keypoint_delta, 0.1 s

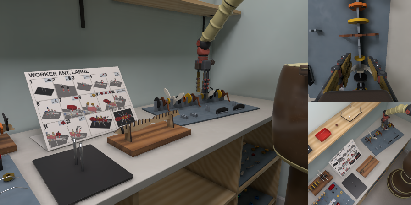R 296 233 1381, 0 100 0, -53 0 85, 46. Base. Camera 338, 0 23 97, 100 0 0

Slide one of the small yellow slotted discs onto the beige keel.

R500505500500500500500500500 B500500500
